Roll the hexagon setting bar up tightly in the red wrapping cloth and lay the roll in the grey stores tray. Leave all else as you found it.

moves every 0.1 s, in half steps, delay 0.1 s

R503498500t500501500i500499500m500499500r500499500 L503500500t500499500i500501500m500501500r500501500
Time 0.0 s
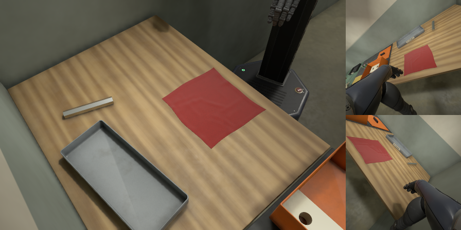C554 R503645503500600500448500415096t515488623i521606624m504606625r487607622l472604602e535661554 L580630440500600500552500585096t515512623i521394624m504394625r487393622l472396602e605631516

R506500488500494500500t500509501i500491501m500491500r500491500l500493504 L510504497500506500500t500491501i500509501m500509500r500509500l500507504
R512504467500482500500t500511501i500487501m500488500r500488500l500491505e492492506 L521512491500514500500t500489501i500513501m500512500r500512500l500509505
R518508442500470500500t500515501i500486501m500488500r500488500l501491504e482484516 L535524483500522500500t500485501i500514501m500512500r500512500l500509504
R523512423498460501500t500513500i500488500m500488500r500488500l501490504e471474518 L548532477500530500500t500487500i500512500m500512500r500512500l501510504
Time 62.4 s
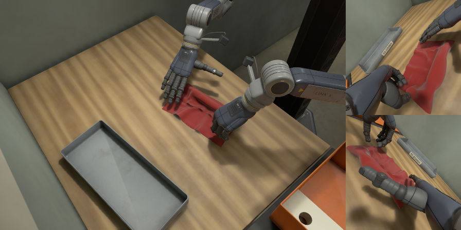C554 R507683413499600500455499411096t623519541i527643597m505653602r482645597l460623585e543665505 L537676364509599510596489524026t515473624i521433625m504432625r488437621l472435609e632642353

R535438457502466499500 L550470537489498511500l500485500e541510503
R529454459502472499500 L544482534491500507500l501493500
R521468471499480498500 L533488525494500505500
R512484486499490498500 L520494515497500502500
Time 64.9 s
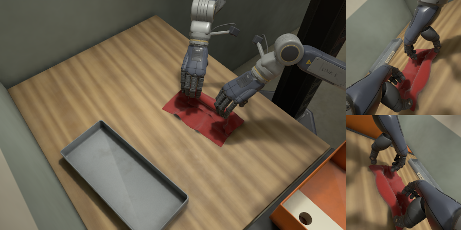C554 R516675402495600494480493402061t515508624i521585625m504584625r487584621l472588609e534659499 L540672379496600496597505525053t515487625i521419625m504419625r488419621l473416609e635647356

R503520500t499500500i500499500m500499500r500499500l500499500 L491520512
R501518502t500504500i500497500m500497500r500499500 L495522507
R501518502t500499500i500499500m500499500 L498524504e504504505
R501520502t500501500r500499500 L501524502e507504502
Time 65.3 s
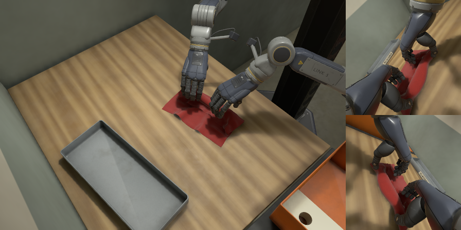C554 R516679402495600494480493402055t515512624i521582625m504582625r487583622l472584609e536661500 L537677382494600494596507525053t515487625i521419625m504419625r488419621l473416609e634649358

R501518502t500499500m500501500 L503520500
R501514502 L503520500
R503510500 L500518500
R503508500 L501514502
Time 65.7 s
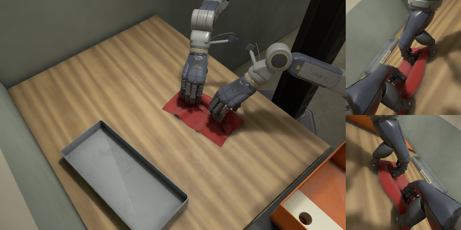C554 R516683402495600494480493402054t515512624i521581625m504582625r487582622l472584609e538662501 L537682382494600494596507525053t515487625i521419625m504419625r488419621l473416609e635651359

R501506502
L501502502
hold
hold
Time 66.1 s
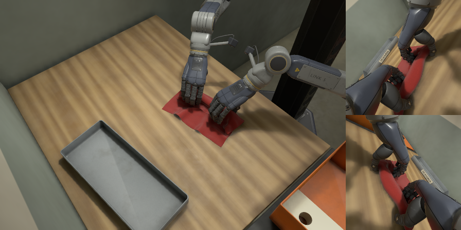C554 R516684402495600494480493402054t515513624i521581625m504582625r487582622l472584609e539662501 L537684382494600494596507525053t515487625i521419625m504419625r488419621l473416609e636652360

hold
hold
L501498502
hold
L501496502
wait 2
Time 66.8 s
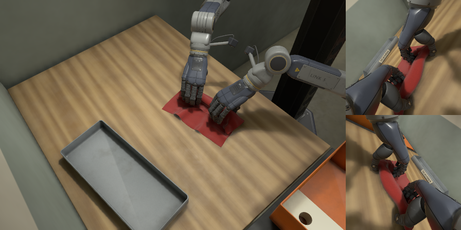C554 R516684402495600494480493402054t515513624i521581625m504582625r487582622l472584609e539662501 L537684382494600493596507525053t515487625i521419625m504419625r488419621l473416609e636652360

R501500502502500499500t500501500i500498500m500498500r500498500l500499500 L501500502502500499500t500498499i500502500m500501500r500502500l500501500
Rt500510500i500490500m500490500r500490500l500490500 L501502502503500498500t500490499i500510500m500510500r500510500l500509500
R500498500503500498500t500512500i500488500m500488500r500488500l500489500 L501502502503500498500t500488500i500512500m500512500r500512500l500511500
R502498499503500498500t500512500i500488500m500488500r500488500l500489500 L500500500503500498500t500489500i500512500m500512500r500512500l500510500
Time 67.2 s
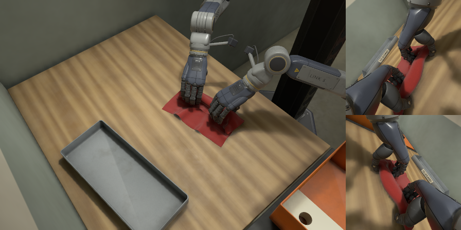C554 R516684402496600495480495402044t515517624i521576626m504576625r487577622l472578609e538662501 L537684382495600495597506525042t515482624i521425625m504424625r488424621l473422610e636651360

R501498502503500498500t500510500i500487500m500488500r500488500l500489500 L502498499503500498500t500490500i500512500m500512500r500512500l500511500
R500498503503500498500t499511500i500495500m500495500r500493500l500490500 L503498500503500498500t499492500i500507500m500507500r500505500l500510500
R500498503503500498500t499499499i500498499m500495500r500495500l500495500 L503498498503500498500t500486497i500509498m500503499r500504500l500506500
R500498503503500498500t499510497i500488497m500498499r500493500l500493500 L503498498502500496500t501471491i500519494m500505497r500504500l500505500
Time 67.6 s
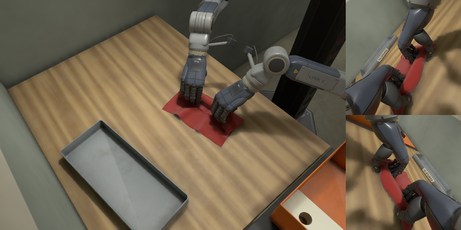C554 R516684402498600498480498402031t516523626i521573627m504564625r487564622l472565609e536661500 L537684382497600498597503526031t517478625i521428627m504437625r488436622l472435610e635651359

Rt500523493i499479495m500493498 Lt502462485i499525492m501509496r500505500
R497496502t502536488i499474493m500491497 L504498499
R498496504t502538486i499473492m501491496 L504496499t500468487
R499496506500498500500 Li500524493
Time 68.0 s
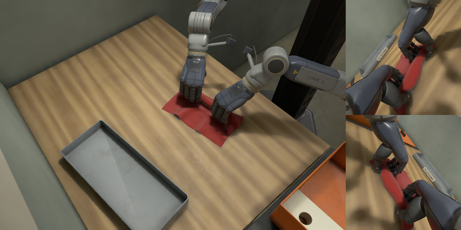C554 R515684402499600499479499402023t519528624i521571626m503561625r487558622l472559610e536660499 L537684381499600499597501526022t520470623i520429626m504437625r488441622l472438610e634651359

Lm500509497
Ri500473492m500492497 L503494500502502499500i501524493l500501500
R498488501505500496500m500491497r500499500l500499500 L502488499506500495500
R498480501511500489500 L502482499511500491500t498470488m500509497r500501500
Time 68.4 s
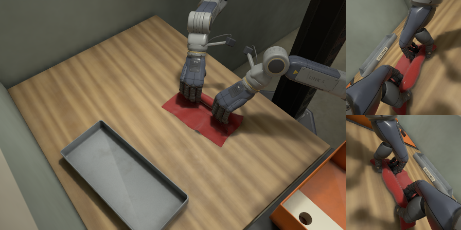C554 R515684402500600500480500402021t522530623i521571627m504561625r487557622l472559609e536660499 L537684381500600500597500526021t521469623i520429626m504437625r488441621l472439610e634650359

R498474501518498484500 L502476499516502485500i500525493
R497472500521498481500t497530488r500499500l501499500 L500474497521502478500l500501500
R496474498523498477500t496528489 L499474496524502476500t498470487m501510496r500501500e462464481
R495476497524498476500i498474492r500499500 L498478494525502477500e465466484
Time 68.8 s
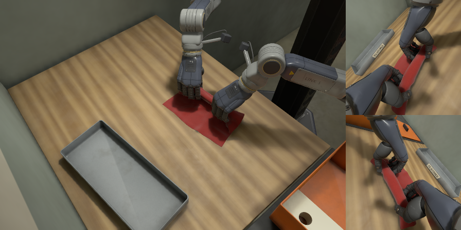C554 R515680402513598514480517403019t523531623i522570627m504560625r487556622l472558610e528654493 L538680381513598514595484525020t522469624i520429626m504437625r488442621l472440610e629646356

R493484495524498476500t496526490 L497488492525502477500i500526492l500501500
R492496493521498478500 L494498492524502479500
R491506492515498483500t496525491i498475493m501493497 L493506491518502484500
R492510493510498490500 L494512492511500491500
